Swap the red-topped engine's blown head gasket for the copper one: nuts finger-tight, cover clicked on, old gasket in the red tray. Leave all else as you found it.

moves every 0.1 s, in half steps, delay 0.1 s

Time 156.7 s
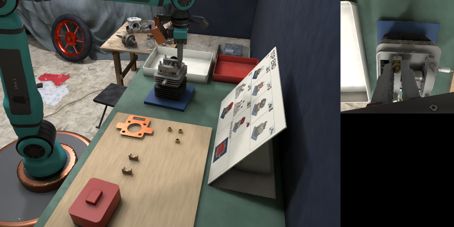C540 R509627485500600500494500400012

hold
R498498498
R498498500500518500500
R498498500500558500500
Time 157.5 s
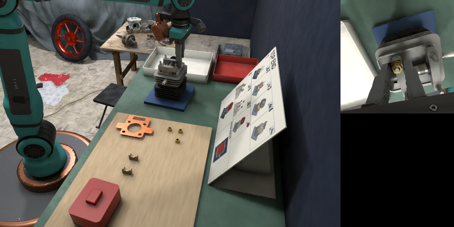C540 R509627485500600500453500412021

R499498498500646500500
R498496499501646498500
R498496499501646498500
R498496499501646498500
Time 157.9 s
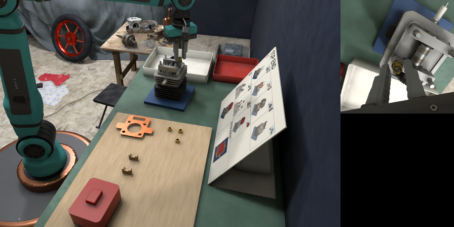C540 R509627484500600500401500483021

R498498500500646500500
R498498500500646500500
R497498499500646500500
R497498499500646500500
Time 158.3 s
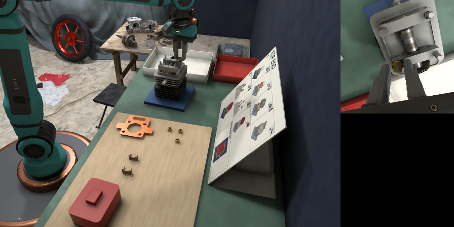C540 R509627484500600500414500552021

R497498500500646500500
R497498500500646500500
R498498499501646498500
R498498500500646498500
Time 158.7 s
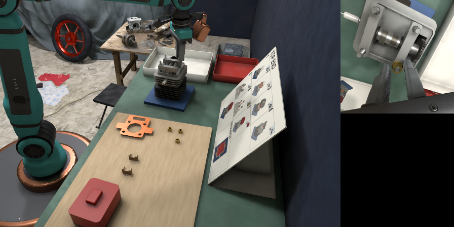C540 R509627485500600500479500598021

R498498500500646498500
R498498500500646500500
R497498499500646500500
R499496498500646500500
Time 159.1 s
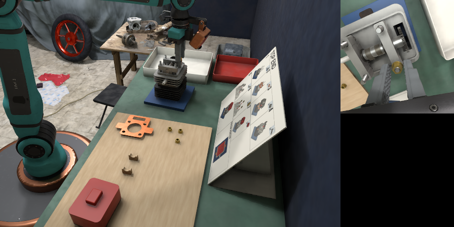C540 R509627485500600500556499583021

R499496499500646500500
R498496499500646500500
R498498499500644500500
R498498500500636500500
